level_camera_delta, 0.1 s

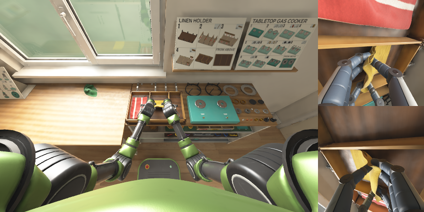R 50 803 496, -12 91 40, -6 40 -92, 0, tips 0 -4 146, 12 8 147, -12 8 148. L -48 803 497, 14 91 39, -2 -39 92, 0, tips 0 3 146, 12 -9 147, -12 -10 147. Base. Head 0 58. Camera 1645, 0 85 53, 100 0 0

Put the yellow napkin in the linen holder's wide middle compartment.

R500515485492499500500t500532478i500474486m500472484 L499515486492501500500t500470479i500527486m500526486 B500500500
